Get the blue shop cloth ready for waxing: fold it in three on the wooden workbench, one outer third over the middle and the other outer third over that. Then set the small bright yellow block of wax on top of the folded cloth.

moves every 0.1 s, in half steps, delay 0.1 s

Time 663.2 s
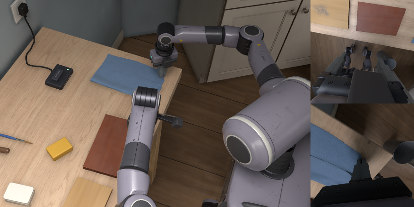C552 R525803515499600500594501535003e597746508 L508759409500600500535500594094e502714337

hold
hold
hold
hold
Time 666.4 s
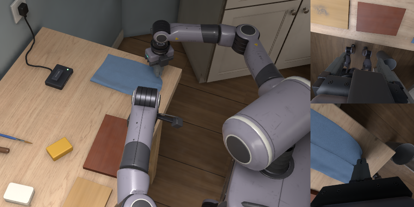C552 R521798512500600500591500542003e593744507 L508760409500600500535500594094e502714337

R416468453500464500500
R419480436500462500500
R436486420500462500500
R454488407500464500500
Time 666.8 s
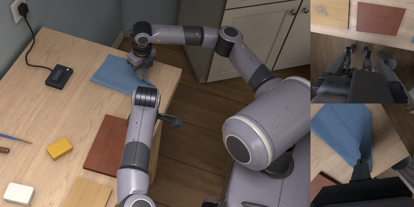C552 R503790499501600500575499566003e577741501 L508759409500600500535500594094e502714337

R475492404500468500500
R516510435500470500500
R550530475500470500500
R565546507498472501500
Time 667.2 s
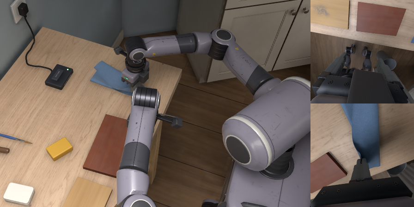C552 R502790482501600501557499582003e570741497 L508760409500600500535500594094e502714337

R565550521498474501500
R550542523500480500500
R533528518499488498500
R515514508
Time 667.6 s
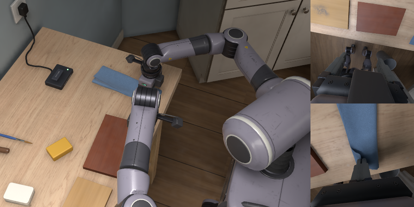C552 R514799486500600501542499591003e582745504 L508759409500600500535500594094e502714337

hold
R502500499500500500500
R500500500
hold
